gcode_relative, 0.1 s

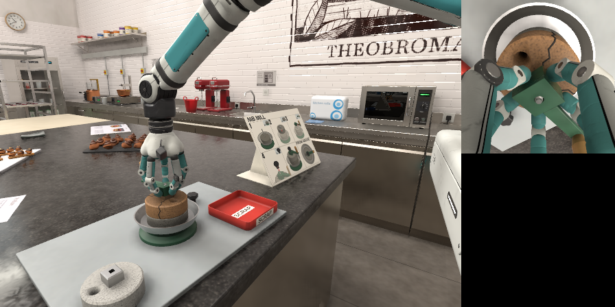R 718 -3 139, 0 0 -100, 99 -16 0, 45, tips 0 -26 147, 27 -8 148, 18 27 147, -19 27 147, -26 -8 148. Camera 229 457 411, 51 -82 -27, -85 -53 -1

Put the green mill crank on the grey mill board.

G91 G1 X0.1 Y0.2 Z2.3 A0.0 B0.0 C0.0 S29.3
M100 (thumb) 0.0 1.6 -0.5
M100 (index) -2.1 0.4 -0.5
M100 (middle) -0.1 -1.8 -0.5
M100 (ring) 0.3 -1.7 -0.5
M100 (little) 2.1 0.4 -1.4
